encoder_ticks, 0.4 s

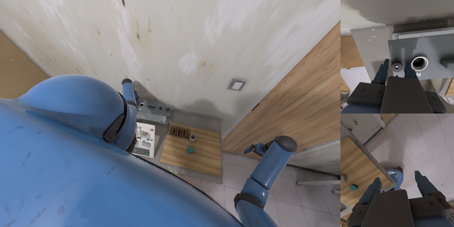R joints 4 20 92 0 -112 -4, 547 -251 216, 0 0 -100, 0 -100 0, 94. L joints 56 44 39 1 -83 -47, 415 700 151, 0 -1 -100, 15 -99 1, 45. Torso joints 840. Base. Head 38 55. Camera 87 45 936, 45 35 -82, 62 -79 0
2097,2277,3089,2048,778,1999,94,2680,2551,2488,2055,1100,1515,45,840,0,0,2048,2480,2674

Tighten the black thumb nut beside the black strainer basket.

2097,2277,3089,2048,778,1999,94,2680,2555,2482,2055,1101,1835,45,840,0,0,2048,2480,2674
